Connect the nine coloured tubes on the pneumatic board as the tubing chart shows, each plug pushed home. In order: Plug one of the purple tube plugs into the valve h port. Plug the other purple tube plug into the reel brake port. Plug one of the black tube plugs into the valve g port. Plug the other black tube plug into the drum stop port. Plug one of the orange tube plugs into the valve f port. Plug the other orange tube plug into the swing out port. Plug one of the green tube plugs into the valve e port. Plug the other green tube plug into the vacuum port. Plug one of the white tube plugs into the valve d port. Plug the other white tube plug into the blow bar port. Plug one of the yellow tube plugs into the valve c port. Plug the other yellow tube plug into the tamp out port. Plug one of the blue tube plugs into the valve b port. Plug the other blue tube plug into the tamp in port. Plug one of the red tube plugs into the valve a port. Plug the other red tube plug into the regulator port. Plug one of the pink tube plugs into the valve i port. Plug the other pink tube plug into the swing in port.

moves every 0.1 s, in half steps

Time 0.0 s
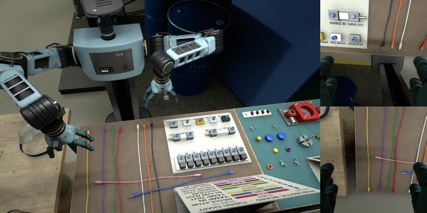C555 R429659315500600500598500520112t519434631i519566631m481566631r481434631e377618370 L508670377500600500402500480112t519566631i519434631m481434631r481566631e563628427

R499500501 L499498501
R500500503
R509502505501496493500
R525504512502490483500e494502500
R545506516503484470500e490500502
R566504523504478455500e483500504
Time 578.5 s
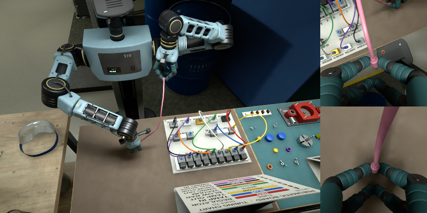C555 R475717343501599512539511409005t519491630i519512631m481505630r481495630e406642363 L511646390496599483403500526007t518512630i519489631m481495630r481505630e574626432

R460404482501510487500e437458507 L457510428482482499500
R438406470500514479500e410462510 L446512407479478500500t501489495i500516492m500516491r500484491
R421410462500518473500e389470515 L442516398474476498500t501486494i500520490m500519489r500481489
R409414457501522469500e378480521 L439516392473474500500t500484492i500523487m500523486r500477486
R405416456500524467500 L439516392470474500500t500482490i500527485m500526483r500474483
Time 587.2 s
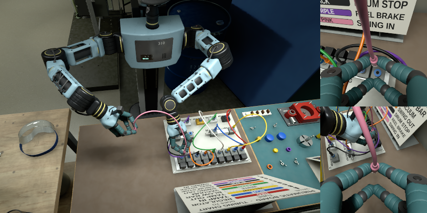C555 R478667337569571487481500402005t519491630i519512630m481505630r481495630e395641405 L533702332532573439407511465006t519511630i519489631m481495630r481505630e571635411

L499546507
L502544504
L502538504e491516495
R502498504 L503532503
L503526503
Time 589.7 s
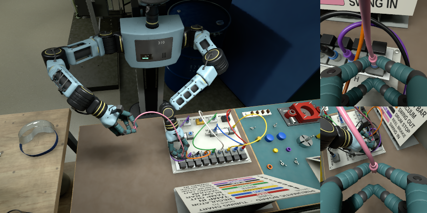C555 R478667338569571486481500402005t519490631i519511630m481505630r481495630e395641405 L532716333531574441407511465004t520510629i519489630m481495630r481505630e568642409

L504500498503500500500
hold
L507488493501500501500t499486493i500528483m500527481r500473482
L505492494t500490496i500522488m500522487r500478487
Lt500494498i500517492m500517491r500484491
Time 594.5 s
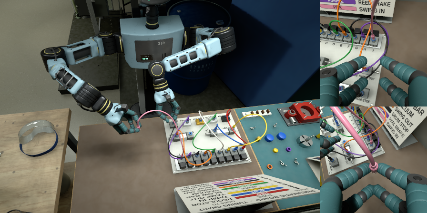C555 R483667339567571481471501404005t519490631i519511630m481505629r481495629e395640406 L517677360528580447406510466018t519517631i519483631m481483631r481517631e572620418

R534496523e501522493 L490450529
Re504550484
Re508566480 Le497494503
R501498501e513572477
Re515578478
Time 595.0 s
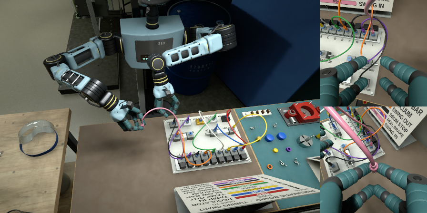C555 R485667341566572477466501406005t519490631i519511630m481505629r481495629e395648404 L516673363526584452406510467018t519517631i519483631m481483631r481517631e572618420

Re523580478 Le500500500
Re527580479
Re540586477
Re547586478
Re557588479
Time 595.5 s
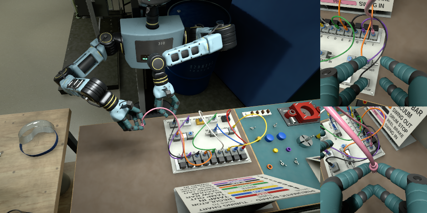C555 R485667341566571477467501406005t519490631i519511630m481505629r481495629e401665400 L516673363526584452406510467018t519517631i519483631m481483631r481517631e572618420

Re567584480
R507500507500504500500e576582483 L500494506501500501500t500506500i500495500m500494500r500506500
R531498520501518501500e567562486 L499470516510500507500t500518500i500483500m500482500r500517500
R560496536503536503500e556536486 L501444525520500510500t500520500i500480500m500480500r500520500
R583494549503548503500 L524432533526504513500
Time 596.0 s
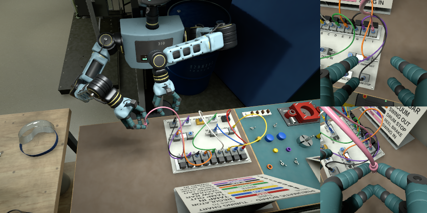C555 R490667344563572471456502410005t519490631i519511630m481505629r481495629e413679397 L516668365523588458406509468051t519535632i519467631m481467631r481533631e573617421

R596492555503554503500 L551436536526506513500
R600492557503554503500 L589452536523510510500
R601492555503554503500 L616468533519512509500
R600492554503554503500 L636478532517514508500m500499500
R600492554503556503500 L642482532516514506500
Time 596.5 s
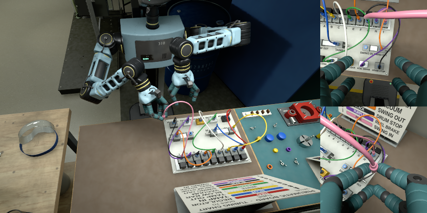C555 R509666354546575452426503433005t519490631i519511630m481505629r481495629e427677392 L535660372513594469403505476060t519538631i519462631m481463631r481538631e589619428

R599492555503556503500 L643482533514516505500
R597492554504556501500 L643484533514516505500e592534571
R594494551504554501500 L642484535516516504500
R593500547503550503500 L640484534516514504500
R581518539503544503500 L640482534516514504500
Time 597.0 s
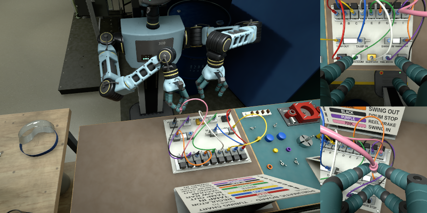C555 R528665363524577441406503465005t519490631i519511630m481505629r481495629e452669390 L563657378506597478401503487060t519538631i519462631m481462631r481538631e608626442

R568536530501536501500 L640482531514514505500
R548562519500524500500e545514516 L636484530514514505500
R530582509500514500500e520530513 L626486529513514504500
R520598499e499542510 L602488525511512502500
R515604495e493548510 L574490519508508500500
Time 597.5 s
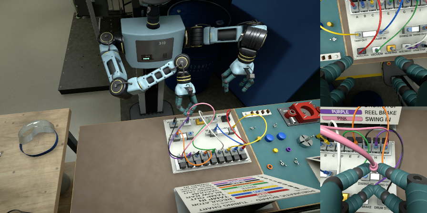C555 R537680366514578439402502479005t519490631i519511630m481505629r481495629e462671393 L588654384500599486400499497060t519538631i519462631m481462631r481538631e617633453

R517600494e493544510 L543494512506504500500
R522590493e500538511
R528576493e508528512 L506498503
R532564492
R532552492
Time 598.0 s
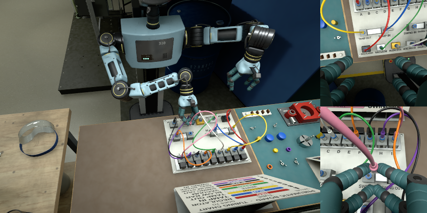C555 R543697364514578439402502480005t519490631i519511630m481505629r481495629e462678395 L593653385500599487400499498060t519538631i519462631m481462631r481538631e618634455

R531542493
R524528495
R517518496
R508510500
hold
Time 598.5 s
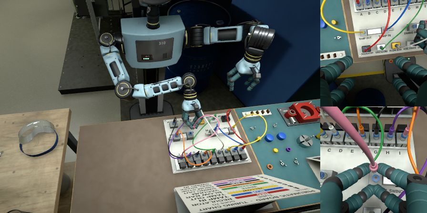C555 R548702363514578439402502479005t519490631i519511630m481505629r481495629e466680397 L593653385500599488400499498060t519538631i519462631m481462631r481538631e618634455

hold
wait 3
R496498502 L496498502
R492498500 L493498502
hold
hold
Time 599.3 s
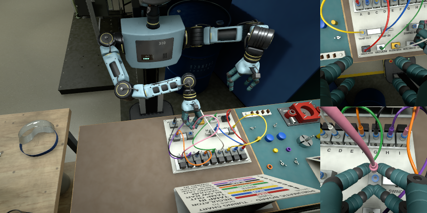C555 R547702362515578439402502479005t519490631i519511630m481505629r481495629e465680397 L592653385500599487400500498060t519538631i519462631m481462631r481538631e618634455

hold
hold
R498514509503502500500
R496530513
R496544513504502501500
R495548509503500500500
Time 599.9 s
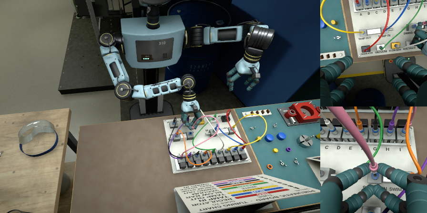C555 R547706364514579440402502480005t519490631i519511630m481505629r481495629e465682398 L592653385500599488400499498060t519538631i519462631m481462631r481538631e618634455

R496544504e493516505
R497538503e494512503
R497532503e497514506
R497528503e499520510
hold
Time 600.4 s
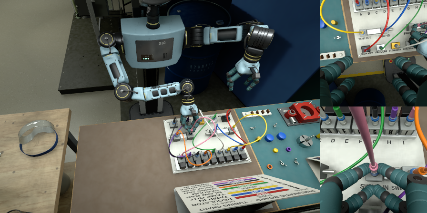C555 R547714364514579441402502480005t519490631i519511630m481505629r481495629e464686399 L592653385500599487400499498060t519538631i519462631m481462631r481538631e618634455

hold
hold
hold
R497504500
R497508500
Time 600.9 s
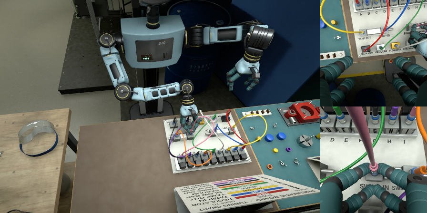C555 R547714364514579440402502480005t519490631i519511630m481505629r481495629e464687400 L592653385500599487400499498060t519538631i519462631m481462631r481538631e618634454

R497512500e502512507
R497516500e503518511
R497518500e503522514
R497520500
R499524499
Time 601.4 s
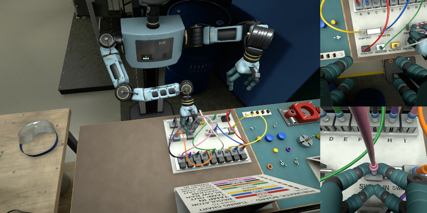C555 R546716364515579440402503480005t519490630i519511630m481505629r481495629e464689401 L592653385500599487400500498060t519538631i519462631m481462631r481538631e618634454

R499526499
R499528499
R497526500
R499500499500500500500
R499498499503500500500
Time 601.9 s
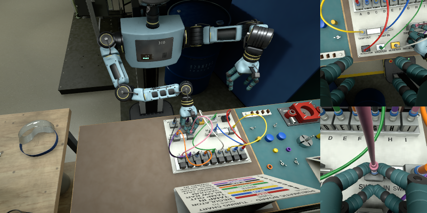C555 R547717364515578439402503480005t520490630i519511630m481505629r481495629e464690402 L592653385500599487400500498060t519538631i519462631m481462631r481538631e617634454

hold
hold
hold
hold
R497500500501500501500
